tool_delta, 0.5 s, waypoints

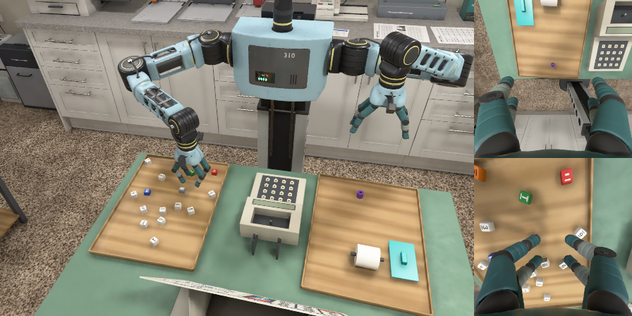R -175 833 865, 0 100 0, 93 0 -37, 35, tips 19 -26 131, 19 25 131, -19 25 131, -19 -25 131. L 358 609 806, 0 100 0, -97 0 24, 112, tips 19 66 131, 19 -66 131, -19 -66 131, -19 66 131. Base. Camera 909, -2 66 75, 100 4 0

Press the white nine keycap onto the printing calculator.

R489501502498511532491t500504500i500497500m500497500r500503500 L500500500 B500500500
